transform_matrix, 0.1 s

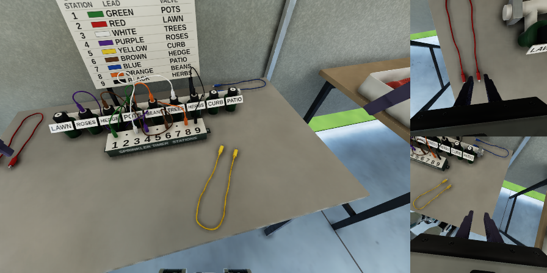R 426 -367 268, 31 15 -94, 43 -90 0, 32. L 447 651 56, 0 0 -100, 23 -97 0, 32. Base. Head 0 50. Camera 147 0 494, 64 0 -76, 0 -100 0
right matrix: 0.848 0.431 0.310 0.426 0.404 -0.902 0.150 -0.367 0.344 -0.003 -0.939 0.268; gripper: 0.032
left matrix: 0.973 0.230 0.001 0.447 0.230 -0.973 0.000 0.651 0.001 0.001 -1.000 0.056; gripper: 0.032
base: 0.000 0.000 0.000
head: 0.002 0.870

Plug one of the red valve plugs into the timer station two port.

right matrix: 0.848 0.431 0.309 0.426 0.404 -0.902 0.150 -0.367 0.344 -0.002 -0.939 0.268
left matrix: 0.973 0.230 0.001 0.447 0.230 -0.973 0.000 0.651 0.001 0.001 -1.000 0.053
head: 0.005 0.868
